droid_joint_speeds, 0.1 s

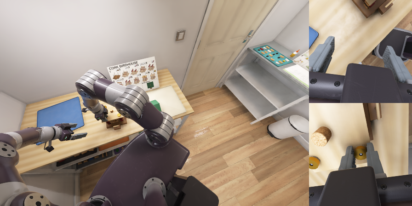R joints -13 42 33 78 0 27 143, 476 -97 130, 0 0 -100, -77 64 0, 25. L joints -3 29 45 71 45 43 -121, 491 62 209, 2 -48 -88, -100 -4 0, 94. Torso joints 881. Base. Head -52 59. Camera -14 -54 891, 32 -41 -85, -79 -61 0

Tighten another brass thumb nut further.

[0.00, 0.01, 0.00, -0.01, 0.00, -0.01, -0.03, 0.58, 0.00, 0.01, 0.00, 0.00, 0.00, 0.00, 0.00, 0.00, 0.000, 0.000, 0.000, 0.00, 0.00, 0.00]
